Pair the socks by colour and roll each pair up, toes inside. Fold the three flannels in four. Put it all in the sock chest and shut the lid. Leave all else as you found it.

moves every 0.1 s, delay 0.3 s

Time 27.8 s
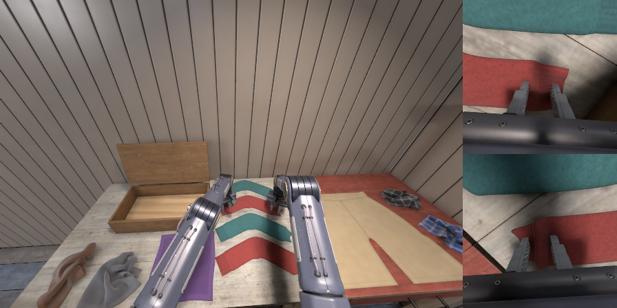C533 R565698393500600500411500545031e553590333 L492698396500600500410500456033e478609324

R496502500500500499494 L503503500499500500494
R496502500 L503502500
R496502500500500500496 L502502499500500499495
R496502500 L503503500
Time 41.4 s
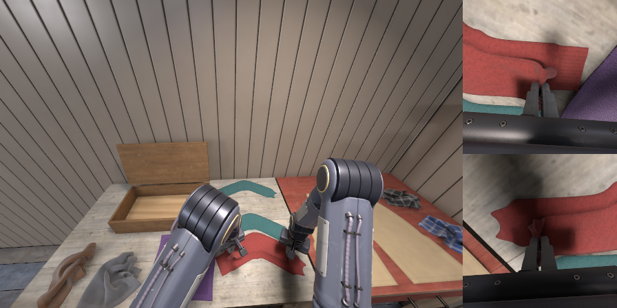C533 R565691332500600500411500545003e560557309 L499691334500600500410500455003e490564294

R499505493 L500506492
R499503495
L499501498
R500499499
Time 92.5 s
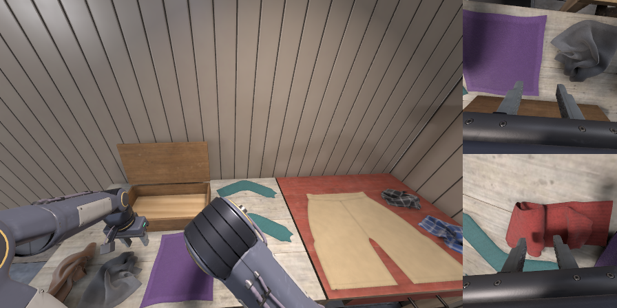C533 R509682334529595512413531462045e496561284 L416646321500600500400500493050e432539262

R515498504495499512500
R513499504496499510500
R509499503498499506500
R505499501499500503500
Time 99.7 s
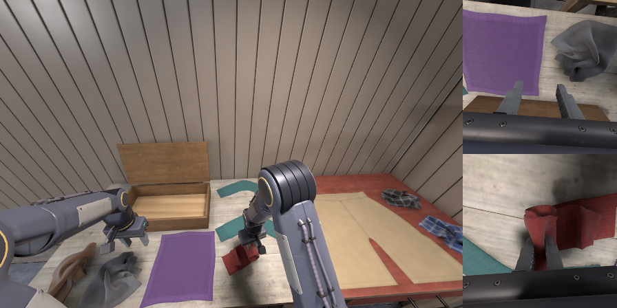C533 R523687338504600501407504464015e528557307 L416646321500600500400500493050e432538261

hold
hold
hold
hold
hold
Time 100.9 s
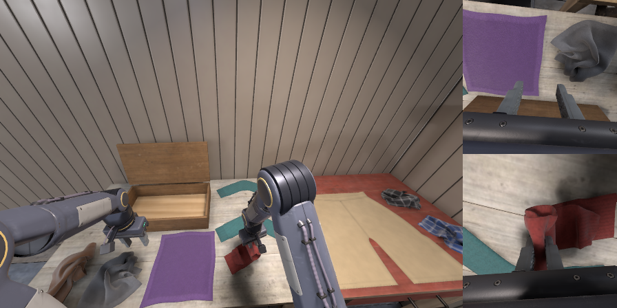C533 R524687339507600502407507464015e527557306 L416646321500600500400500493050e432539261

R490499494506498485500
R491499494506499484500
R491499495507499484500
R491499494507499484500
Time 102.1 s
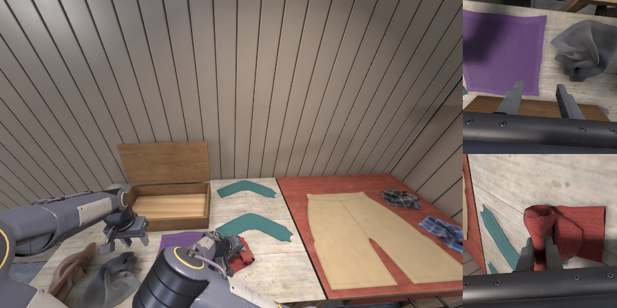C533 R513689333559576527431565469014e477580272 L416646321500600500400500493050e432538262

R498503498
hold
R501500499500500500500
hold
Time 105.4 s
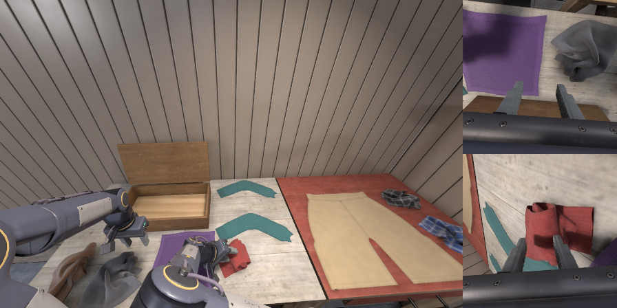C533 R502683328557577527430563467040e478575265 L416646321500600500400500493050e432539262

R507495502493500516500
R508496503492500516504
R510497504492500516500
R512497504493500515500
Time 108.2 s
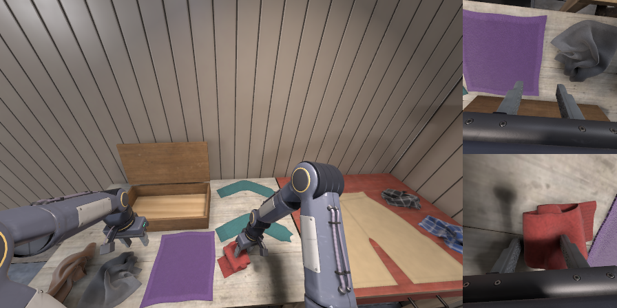C533 R512695333472595487414469459060e553567320 L416646321500600500400500493050e432539261

hold
R500500499
hold
hold
R500500499
hold
R500501499
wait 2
R500500499500500500484
R498499498
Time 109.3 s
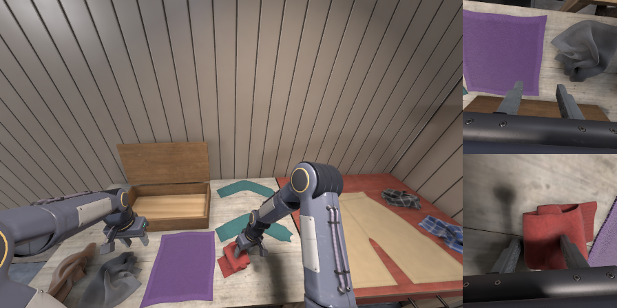C533 R512695333472595487414469460060e552567320 L416646321500600500400500493050e432538261

R494498497500500500469
R492497496
R492496495500500500460
R493497495500500500490
R493498496501500500490
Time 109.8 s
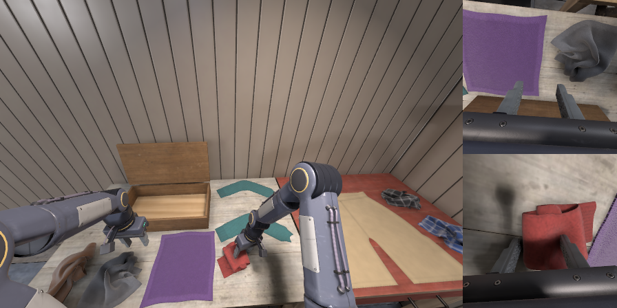C533 R511695333472595486414469460060e551567320 L416646321500600500400500493050e431538261

R494498497500500500490
R496499498500500500490
R499500498500500500491
R500500499500500500494
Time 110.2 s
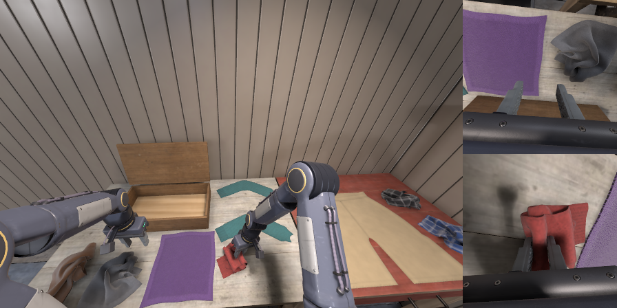C533 R508694331472595487414469460020e549566319 L416646321500600500400500493050e432538261

R500500499500500500494
R500500499500500500494
hold
R501500500500500500495
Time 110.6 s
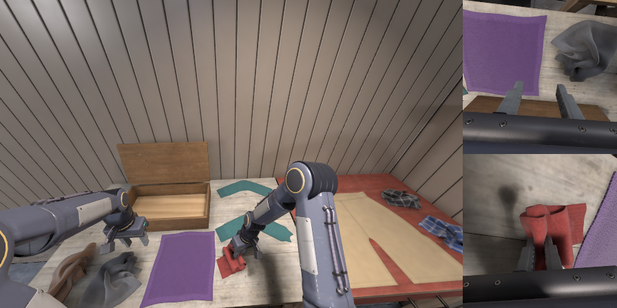C533 R507693331472595486414469460013e548566319 L416646321500600500400500493050e432539261

R501500500500500500495
R501500499501500500495
hold
R500500499500500500500
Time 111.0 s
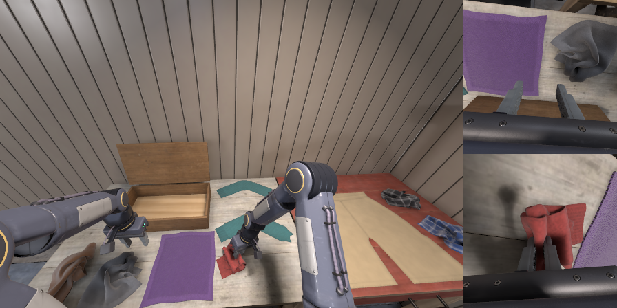C533 R507693331472595486414469460010e548566319 L416646321500600500400500493050e432538261

hold
hold
hold
hold
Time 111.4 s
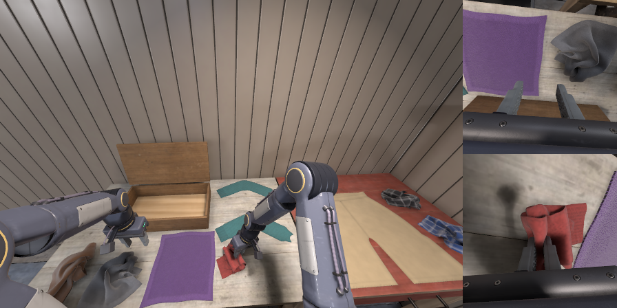C533 R507693331472595487414469459010e548566319 L416646321500600500400500493050e432538261

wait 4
Re504502502
Re509503503
Re512504503
Re513505503
R502498500501500499500
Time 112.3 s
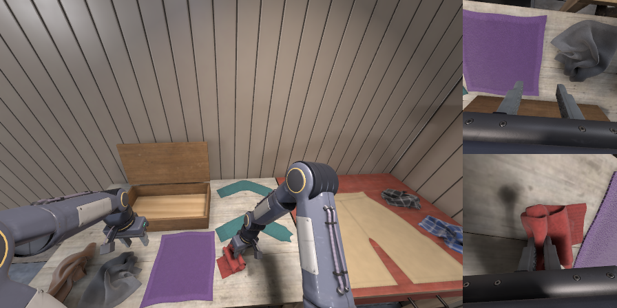C533 R507694331472595486414469459010e549566319 L416646321500600500400500493050e432539261

R504495501502500497500
R507492502503500495500
R510488504504500492500
R512487505505500489500
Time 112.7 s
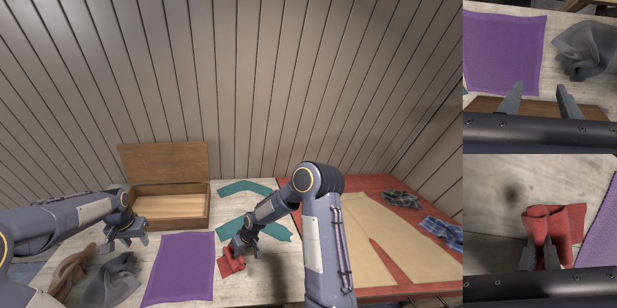C533 R507693331473595487414470459010e553567320 L416646321500600500400500493050e431538261

R512488505506500487500
R512489505507500486500
R512490505507500484500e461488479
R511492504508500483500
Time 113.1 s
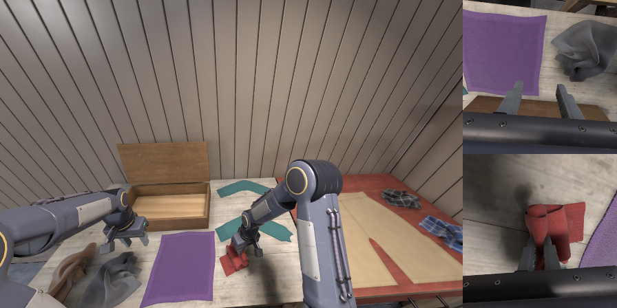C533 R511688333485599493411484458010e546561314 L416646321500600500400500493050e432538261

R509495503508500483500
R504497500508500484500
R499499499508500484500
R495500497508500483500
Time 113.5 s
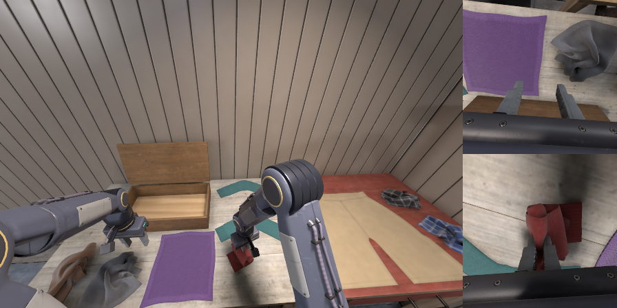C533 R516685335508600504410509457010e530555305 L416646321500600500400500493050e432539261

R492501495508500483500
R491501495508500484500
R491501495508500484500
R491502495508500483500
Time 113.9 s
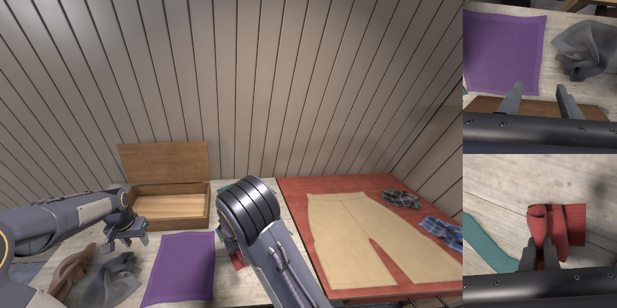C533 R515685335531594515415535460009e508558294 L416646321500600500400500493050e432539261

R491504494508500484500
R492505494508500484500
R491507495508500484500
R492508495507500485500
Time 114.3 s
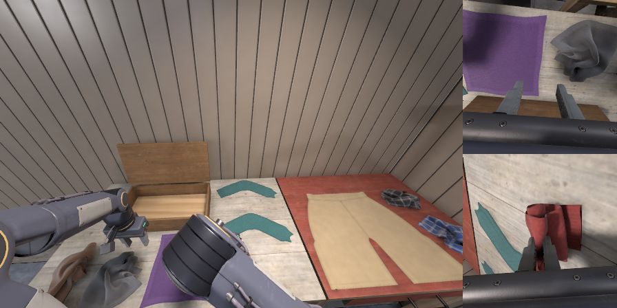C533 R511686333553581525427559465009e488568281 L416646321500600500400500493050e432539262

R492508495506500487500
R494506496505500489500
R496505497504500492500
R498503498502500495500
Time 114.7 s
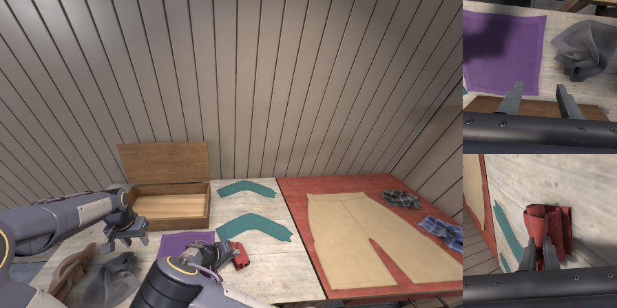C533 R507689331570564533442577473009e475584270 L416646321500600500400500493050e432539262

hold
hold
hold
R501500499
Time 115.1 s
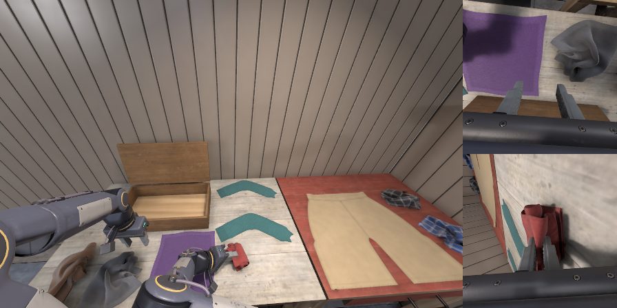C533 R505691330576554536451584477009e470593266 L416646321500600500400500493050e432539262

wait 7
R500500499
R499501499e501500505
R498502498501500500500e501500507
R498503498e501500506
R498503498501500499500
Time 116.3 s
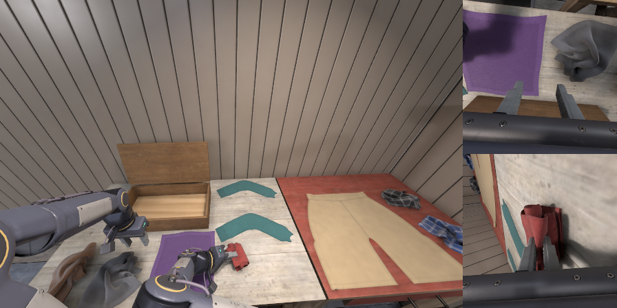C533 R505691330576554536451584477009e470594266 L416646321500600500400500493050e432539262

R498503498
R498502498
R499501498
hold
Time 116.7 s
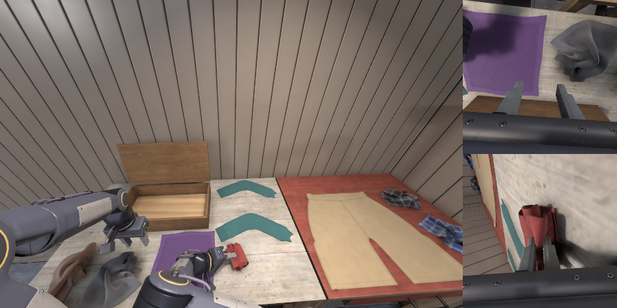C533 R504692330576553536452585478009e470594268 L416646321500600500400500493050e432538262

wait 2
R501499499500500500512
R502497500
R503496500
R503497500
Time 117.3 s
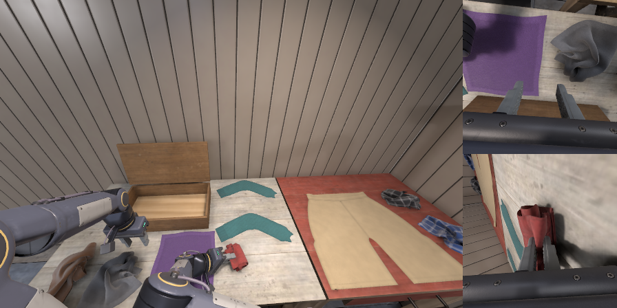C533 R503693329576553536452585478009e470595268 L416646321500600500400500493050e432539262

R502498500
hold
hold
hold
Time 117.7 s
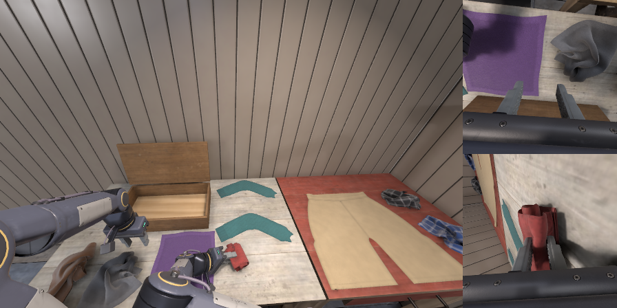C533 R504692329577553536452585478021e470594268 L416646321500600500400500493050e432539262

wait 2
R498499498
R496498497
R492497495
R490496494
R489494493
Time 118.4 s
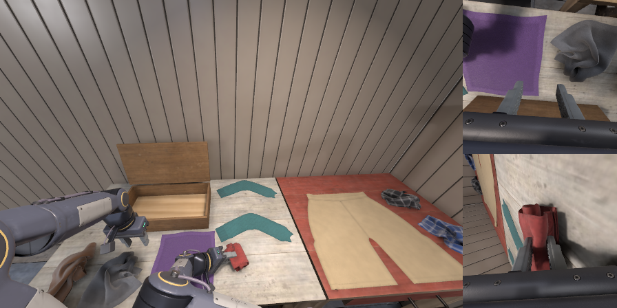C533 R503691329577553536452585478021e470594268 L416646321500600500400500493050e432539262

R489493494
R490493494
R491493495500500500503
R491491495
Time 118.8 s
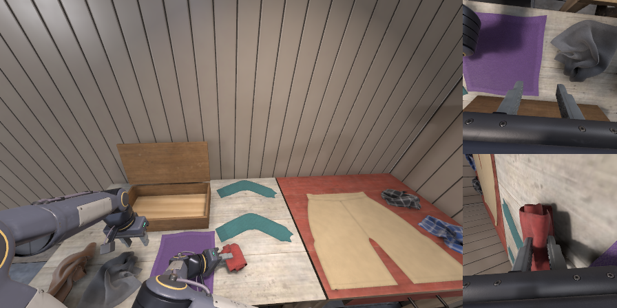C533 R499689327577553536452585478021e470593266 L416646321500600500400500493050e432539262

R492490495
R493490495
R495492496
R496493497
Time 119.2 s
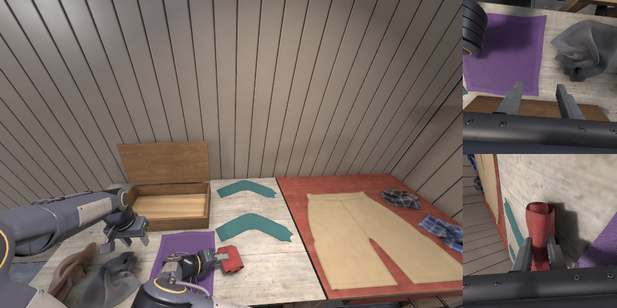C533 R494686325576553536452585477021e471591265 L416646321500600500400500493050e432539262

R497495498
R499497498
hold
hold
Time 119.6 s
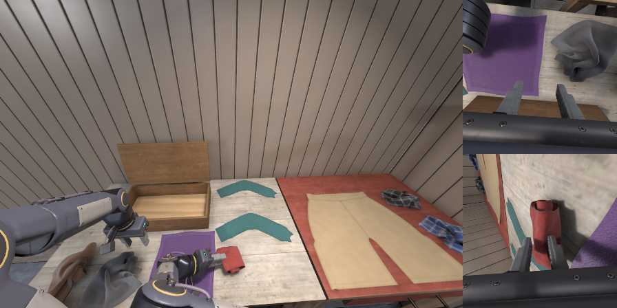C533 R492683324576553536452585477024e471589263 L416646321500600500400500493050e432539262

hold
hold
hold
hold
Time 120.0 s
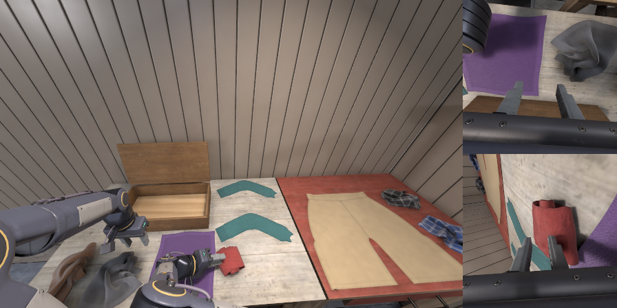C533 R491683324576553536452585477024e472588263 L416646321500600500400500493050e432539262

hold
hold
R503497500499500503505
R504496501497500507515
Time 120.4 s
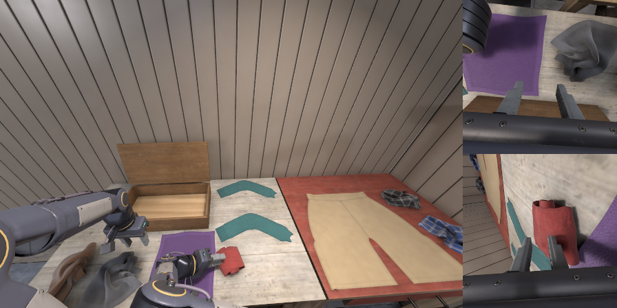C533 R491683324577553536452585477024e472588263 L416646321500600500400500493050e432539262

R507494502495500511500
R508493503493500514524
R509492503492500516500
R509493503492500517509
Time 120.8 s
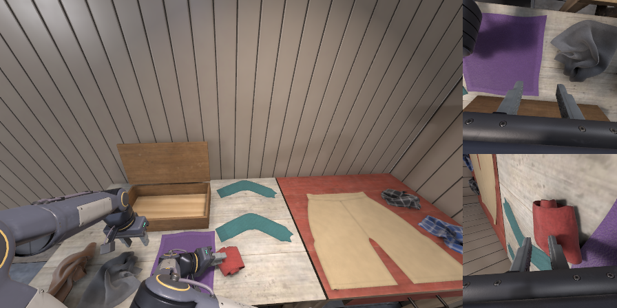C533 R492682324573559535446581475032e473585264 L416646321500600500400500493050e432539262

R509495503493500517500
R509496503493501517508
R509498502492501516500
R508499503492500516508
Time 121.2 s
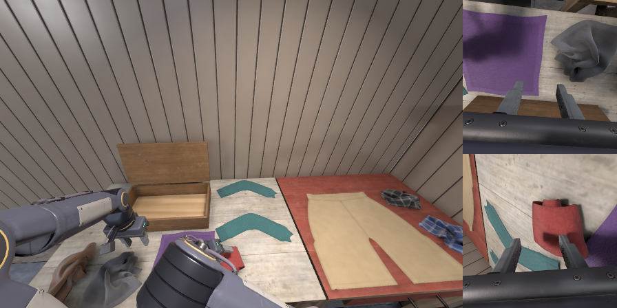C533 R496679326557578527429563467058e483570271 L416646321500600500400500493050e432539262

R508499503492500517500
R509499503493500516507
R509500502492500516500
R509500502492500516506
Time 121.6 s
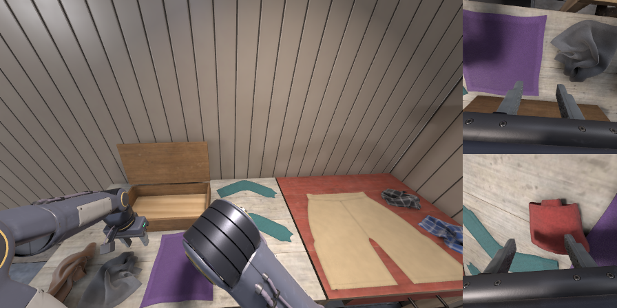C533 R499678327536592517417540461074e497559281 L416646321500600500400500493050e432539262

R508499503494500515500
R506499502495500513503
R505499501495500510500
R504499501497500507500
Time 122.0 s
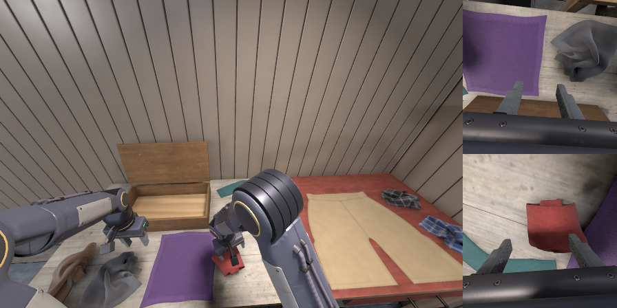C533 R502678329514599506410515458087e515553292 L416646321500600500400500493050e432538261

R502499500499500504500
hold
hold
R501500499
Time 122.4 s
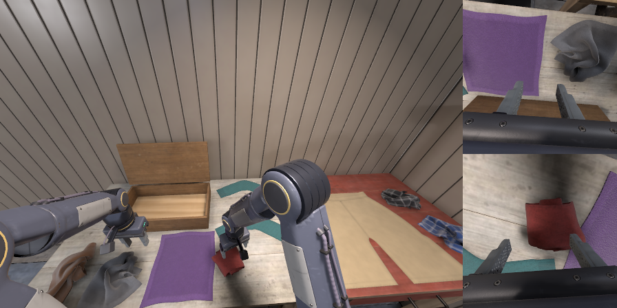C533 R504678329500600501409501458090e529551299 L416646321500600500400500493050e432538261

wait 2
R508496503500502500497 L508499505502499500500
R516492508500504500500 L516499513503498500500
R527488515501507500500 L526500524504498501500
R534485521502510500500 L532501532506497501500
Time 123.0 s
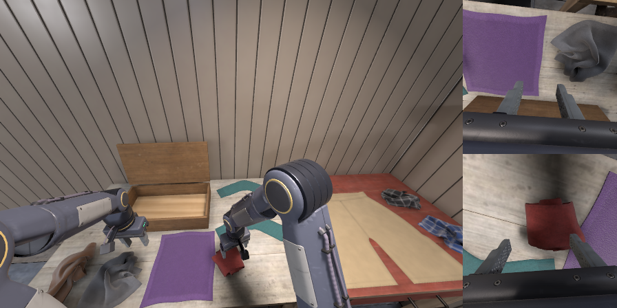C533 R504678329500600501409500458090e530551300 L416646321500600500400500493050e432538261

R537484524503511501500 L536501536507497501500
R535486524503511501484 L535501535507497501500
R534487525503511500500 L535502536507496500500
R532489527502511500492 L534503535507496500500
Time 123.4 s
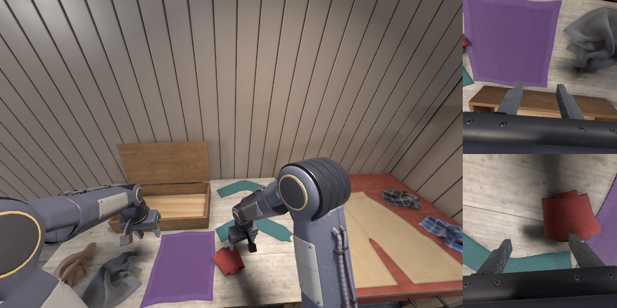C533 R514674336500600502406500467087e537549299 L425647330499600506401500489050e437539267

R530490527502511500500 L533504535506497501500
R529492528503511500495 L533504536507497501497e531510523
R527495528503511500500 L532505536507497501500
R525497528503511500500 L531505535507497501500
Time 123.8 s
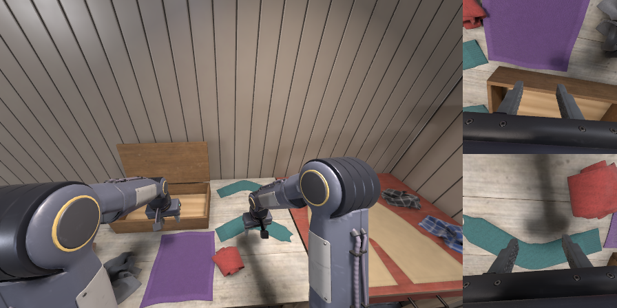C533 R528668347499600506402500482065e546548298 L439648346497599515401500484050e447541276

R523498530503510500500 L531505536507497501500
R521499531504508499495 L532505537507497501500
R520501533505508499500 L534507537507497501500
R520503535505508499500 L536509538507498501500
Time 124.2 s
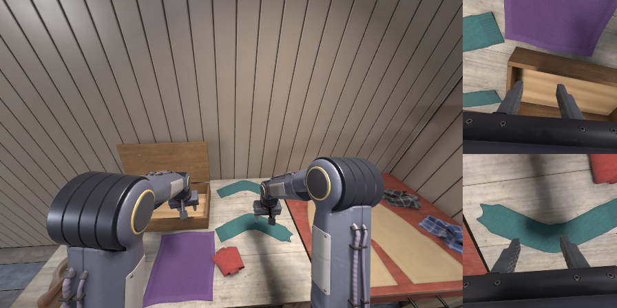C533 R539666359500600509400500499060e550550301 L453650361494597524402499480050e460546285

R520504536505508499500 L536511539507498502500
R519505536505508499496 L535512539507498502500
R517505538505508499500 L533514539508497502497
R516506539505508499500 L530515539508497501500
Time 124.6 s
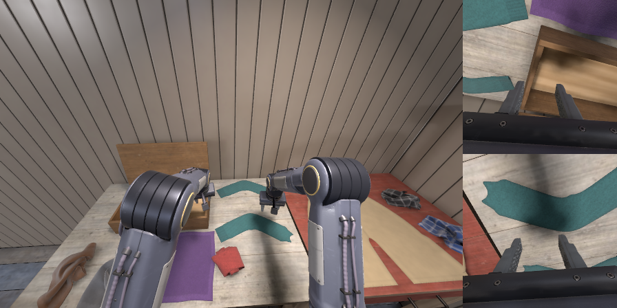C533 R548667373503599515401501511055e551555308 L467654378492594533403500476047e472554293

R514508539505507499500 L526517538508498501500
R511509537505507499496 L520518535507498502500
R509509537505508499500 L514519533507498502500
R508510537505508499500 L508521532508498502500
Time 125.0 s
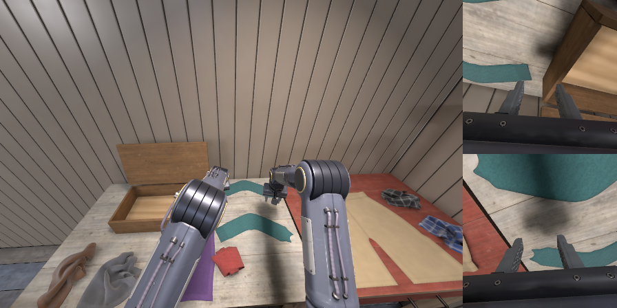C533 R556670390506598521403501523051e551563316 L482660395487590542404500471046e485568302

R506516536505507498500 L502526530510497502500
R504522536506507498497 L500531529511496503500
R502526533505507498500 L498533526510496504500
R502525528504506498500 L498530521509497503500
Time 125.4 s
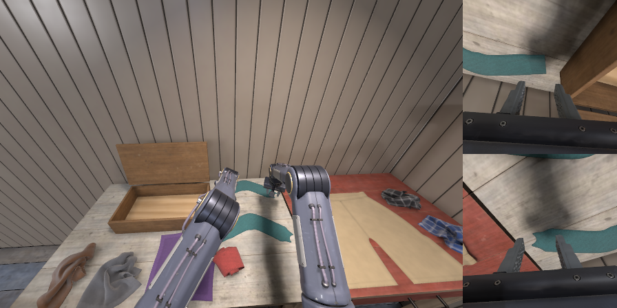C533 R560674406510596526406500534047e549574325 L489668409483585550405500468044e492584309

R500521521504504498500 L498525514507498502500
R500515514503503499500 L499518509505499502500
R499506507 L498508504503499501500
hold
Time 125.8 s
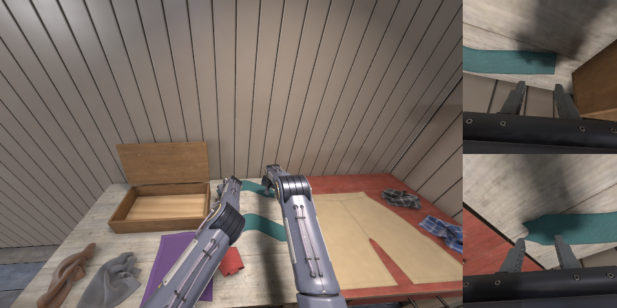C533 R562685420515594531410501543044e546592333 L489682421476576560407500463044e496604314

L499498499
R499499498
hold
hold
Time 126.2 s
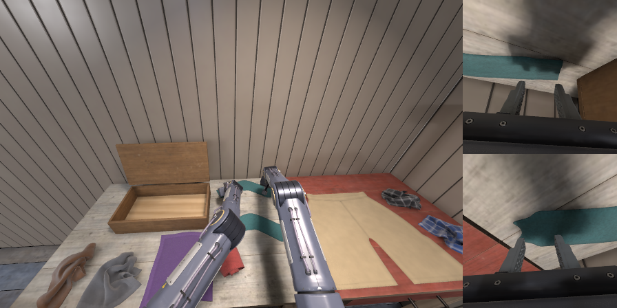C533 R562689424517593532411500545044e546599335 L489687423474573563408500462044e496612315

R499498499
R498498498 L498498499
hold
hold
hold
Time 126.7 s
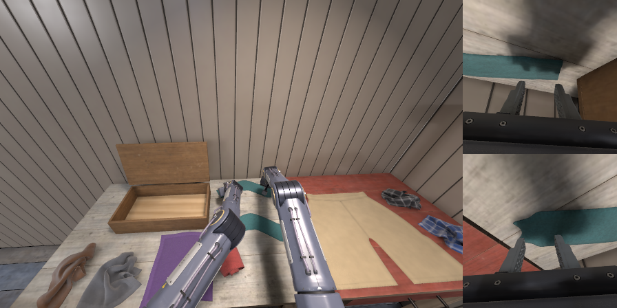C533 R562689424517593533411500545044e546598335 L489687423474573563408500462044e496612315

R499500500 L498501500
R500502501 L497504501
R500506501 L496507503
R501508502501500500500 L496509505
R501509502 L496510506
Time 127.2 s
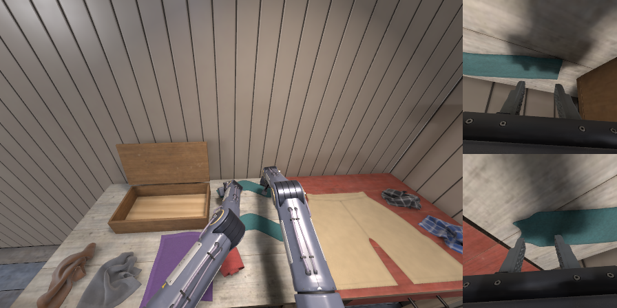C533 R562689424517593533411500545044e546598335 L488687424474573563407500462044e496612315

R501509502 L496511505
R500507502 L496509504
R500506502 L496508503
R500505501501500499500 L497506503
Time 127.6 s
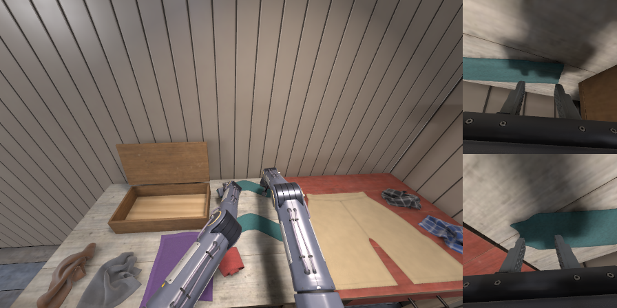C533 R562693426517593533411500545044e546602336 L487691426474573563408500462044e493617317

R500503500 L498504502
hold
L499499499
R500499499500500500497
